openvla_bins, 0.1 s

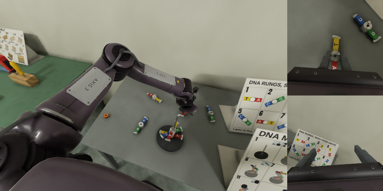R 797 82 141, 8 -58 81, 90 -31 -31, 110. L 271 90 711, 38 37 85, 63 57 -53, 27. Base. Head 26 47. Camera 619, 0 -68 -73

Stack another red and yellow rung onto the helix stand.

128 128 128 128 128 128 255 128 117 117 128 128 128 0 128 128 128 128 128
